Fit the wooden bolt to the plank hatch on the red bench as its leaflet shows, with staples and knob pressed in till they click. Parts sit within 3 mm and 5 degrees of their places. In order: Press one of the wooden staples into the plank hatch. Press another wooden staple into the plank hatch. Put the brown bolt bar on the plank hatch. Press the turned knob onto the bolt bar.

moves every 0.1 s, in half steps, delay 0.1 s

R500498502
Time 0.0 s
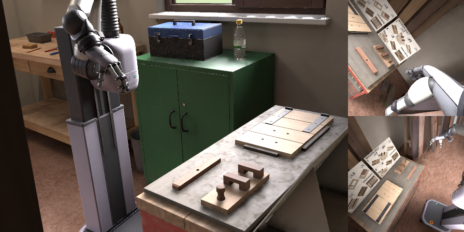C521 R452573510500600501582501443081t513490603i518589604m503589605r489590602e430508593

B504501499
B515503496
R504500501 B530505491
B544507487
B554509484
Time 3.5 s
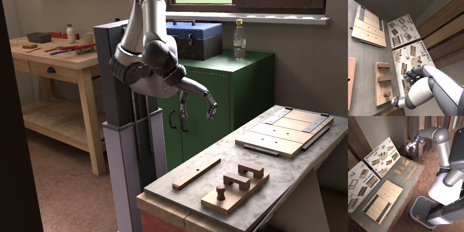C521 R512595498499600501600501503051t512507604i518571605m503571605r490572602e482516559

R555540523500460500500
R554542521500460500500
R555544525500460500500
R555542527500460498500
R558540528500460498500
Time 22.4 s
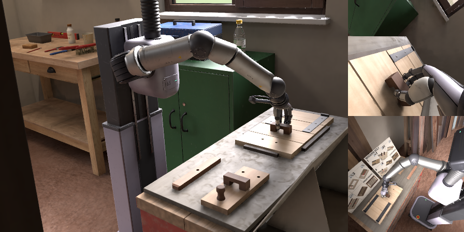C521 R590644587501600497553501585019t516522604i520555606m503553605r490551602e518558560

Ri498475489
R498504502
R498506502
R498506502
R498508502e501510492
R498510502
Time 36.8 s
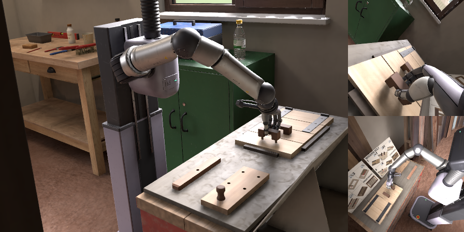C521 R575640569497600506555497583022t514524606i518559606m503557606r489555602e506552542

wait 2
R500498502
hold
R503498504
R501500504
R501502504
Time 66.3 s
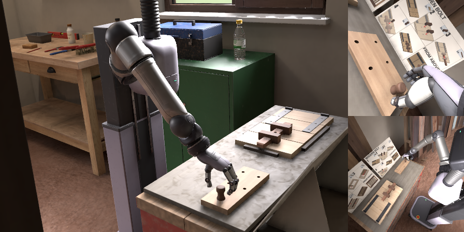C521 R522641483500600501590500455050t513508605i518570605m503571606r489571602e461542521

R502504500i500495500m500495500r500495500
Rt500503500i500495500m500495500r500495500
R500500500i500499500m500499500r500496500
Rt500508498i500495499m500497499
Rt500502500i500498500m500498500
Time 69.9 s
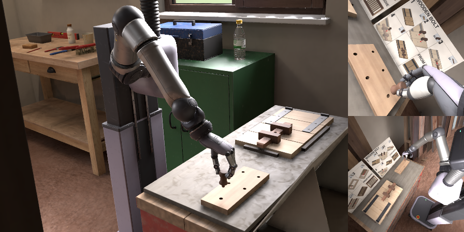C521 R527629488500600500589500455016t510527606i519556607m502555607r489563602e466531529

R562480601498504498500
R561484603
R559488603500504498500
R559492603e518506501
R558494601500502498500
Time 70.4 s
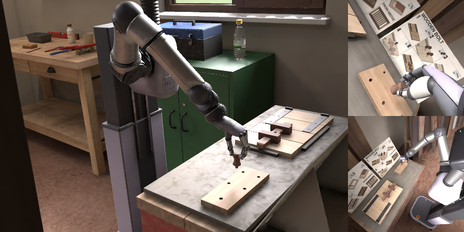C521 R539626508501600499588499452016t510527606i519556607m502555607r489563602e467530531

R560496601500502498500
R562496599500504498500
R563498603500504498500
R561500605
R561500607497502496500e569504535
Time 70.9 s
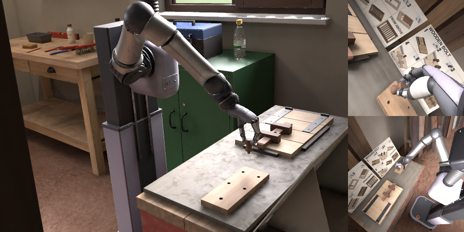C521 R551626528502600499587498450016t510527606i519556607m502555607r489563602e478530535

R561498607
R561498605499502496500
R559500605500504498500
R559500605500504498500e571510557
R561498607
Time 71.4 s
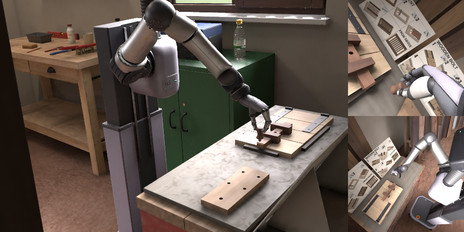C521 R564626549504600498586495449015t510527606i519556607m502555607r489563602e493531545

R563498603500502498500
R564500596500502498500
R561506593
R558514589498502498500
R546522575
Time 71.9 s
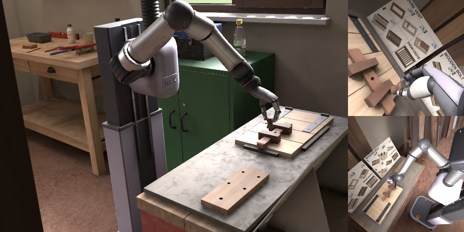C521 R577626569505600497585495447015t510527606i519556607m502555607r489563602e505536557

R532528557e539542526
R516528536e527540501
R505526517
hold
R498508502
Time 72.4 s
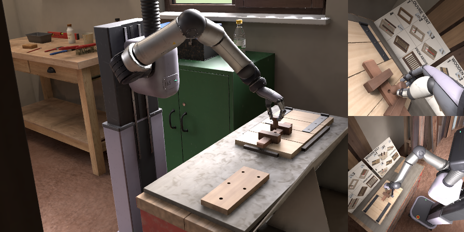C521 R582632578505600496584494447015t510527606i519556607m502555607r489563602e511542560

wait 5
R498500500
hold
hold
hold
R500500498
R502504498
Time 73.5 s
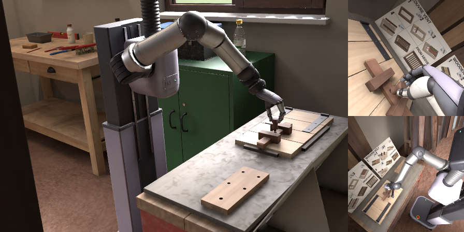C521 R582633578505600496585494447015t510527606i519556607m502555607r489563602e511543560

R502506498
R500508500
hold
hold
hold
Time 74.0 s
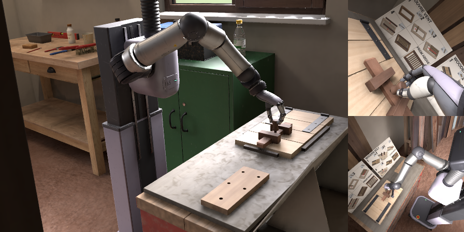C521 R582634578505600496585494447015t510527606i519556607m502555607r489563602e512543560

hold
hold
R500498502
R500500502
R500502502
R498504502
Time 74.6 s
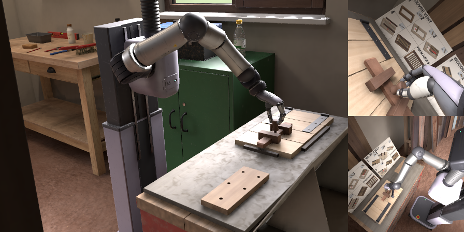C521 R582634578505600496585494447015t510527606i519556607m502555607r489563602e512544560

R498506502
R500508502
R500508500
R502506500
R502506500
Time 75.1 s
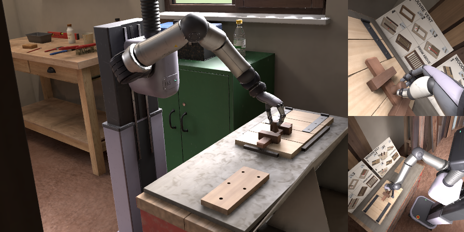C521 R582636578505600496585494447015t510527606i519556607m502555607r489563602e513545560

hold
hold
hold
R498500500
R498502500e501506492
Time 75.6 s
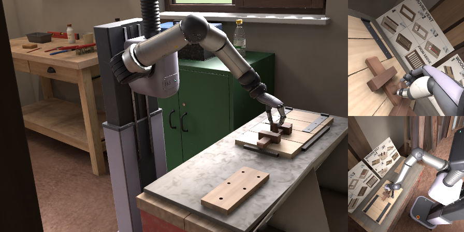C521 R582636578505600496585494447015t510527606i519555607m502555607r489563602e513545560

hold
R498504502e501514484
R498506502
R498510502e503520481
R498510502
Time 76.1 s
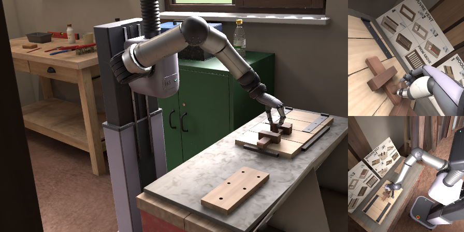C521 R582637578505600496584493447015t510527606i519555607m502555607r489563602e513547558

R498510500
R498512500
R498514500
hold
R498514500t504504498
Rt505502498
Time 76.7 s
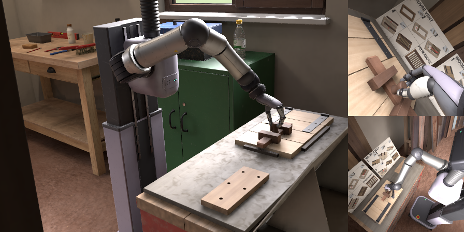C521 R582637578506600496584493447016t510527606i519555607m502555607r489563602e513548557

Rt506500498
Rt506505497
Rt504512497m501493498
Rt502519495m501494498
R497504505
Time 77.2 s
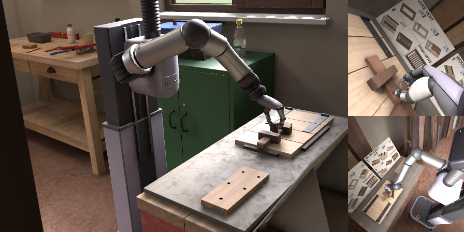C521 R582638577506600496584493447017t515525605i519555607m502553607r489563602e513549556

R497500505
R498496502t500516495
R500494502t498516495
R500492502m501491497
R500492500t498516495
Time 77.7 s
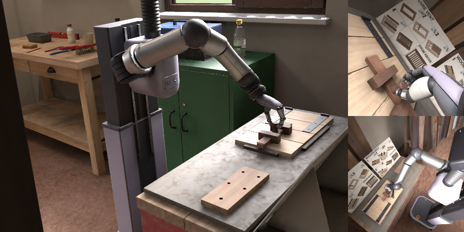C521 R582637578505600496585494447017t513526605i519556607m502554607r489563602e513548556

R500490500t498516495
hold
R498492502
hold
R498494502
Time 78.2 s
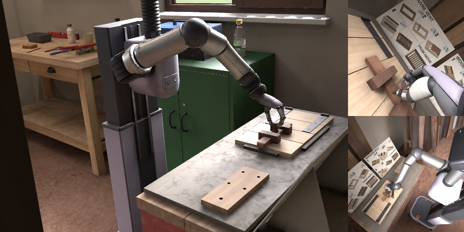C521 R582637578505600496585494447016t511526605i519556607m502554607r489563602e513548556

hold
hold
R500494500
R500492500
R500490500
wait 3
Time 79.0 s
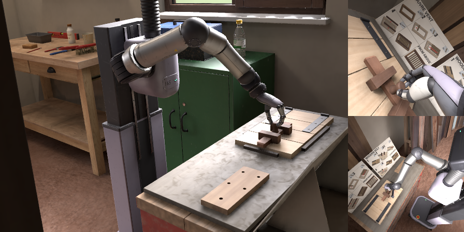C521 R582636578505600496585494447015t511527605i519556607m502553607r489563602e512547556

R498498500t502507498i499489497m501494497r500495500
Rt504523491i498480493m501489495r500487500
Rt506536481i498473488m501485493r500481500
R496500503t507541476i498471487m501485493
R496502503
R496504503
